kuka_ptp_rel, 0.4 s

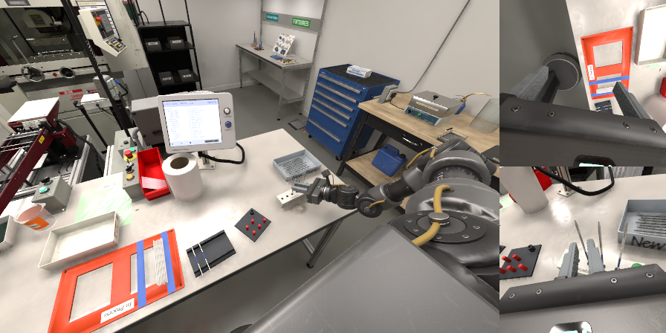R joints 51 76 -121 94 46 5 -106, 474 -491 97, 86 37 -36, 39 -92 0, 16. L joints 140 55 -135 123 -75 22 -150, 421 402 348, 0 -1 -100, 87 -50 1, 110. Torso joints 920. Base. Camera 122 -42 721, 62 -37 -69, -51 -86 0

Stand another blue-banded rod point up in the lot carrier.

R: PTP_REL {A1 13.08, A2 2.72, A3 5.58, A4 20.09, A5 -33.11, A6 -23.28, A7 -0.09}
L: PTP_REL {A1 -0.41, A2 -0.19, A3 -0.14, A4 -0.81, A5 0.13, A6 0.01, A7 -0.62}
